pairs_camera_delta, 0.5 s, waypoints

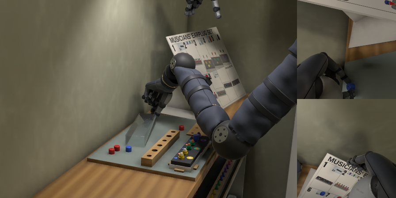R 171 -271 1384, -3 96 27, -74 -20 65, 96, tips 15 -12 123, 21 106 124, 4 106 125, -13 107 122, -28 104 102. L 16 51 1403, -37 90 21, 23 31 -92, 4, tips 15 -32 124, 16 -58 126, 6 -44 69, -10 -40 61, -21 -40 56. Camera 446, 3 -96 -27

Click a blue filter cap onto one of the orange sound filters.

R: position x=+0 y=+0 z=+0 | L: position x=+1 y=-19 z=-5 grip=-4 thumb thumb_x=+1 thumb_y=-4 thumb_z=-1 index index_x=+1 index_y=+4 index_z=-1 middle middle_x=+0 middle_y=+0 middle_z=+0 ring ring_x=+0 ring_y=+0 ring_z=+0 little little_x=+0 little_y=+0 little_z=+0
